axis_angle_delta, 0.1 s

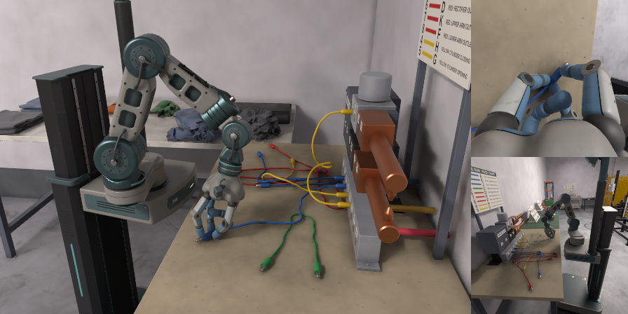R 361 -138 21, -18 -25 -95, -82 57 1, 3, tips 0 -11 159, 40 0 157, 0 11 157, 23 0 98. Base. Camera 757 -962 601, -35 86 -38, 93 36 -2

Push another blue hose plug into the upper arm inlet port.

position: 0.2 0.2 0.1; rotation: -0.83 0.56 0.03 15.7; gripper: 0.0; thumb: 0.0 0.6 -0.6; index: 0.9 0.0 0.1; middle: 0.0 -1.7 -1.0; ring: 0.0 0.0 0.1
base: 0.0 0.0 0.0
